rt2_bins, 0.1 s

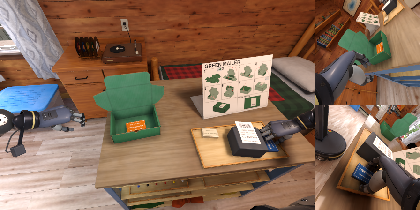R 348 -609 25, 1 5 -100, 24 97 6, 58, tips 15 7 125, 21 81 125, 4 80 125, -12 80 121, -27 83 111. L 535 234 153, 29 -16 -94, -29 93 -25, 30, tips 15 -24 124, 24 -69 125, 7 -69 125, -10 -40 66, -22 -39 59. Base. Head -12 46. Camera 128 -17 632, 68 -15 -72, -22 -98 0

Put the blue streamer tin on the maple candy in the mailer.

0 128 128 128 128 128 128 124 128 130 128 128 127 128 128 127 128 128 127 128 128 128 128 128 128 128 128 128 128 177 128 128 128 128 128 128 128 128 128 128 128 128 128 128 128 128 128 128 128 128
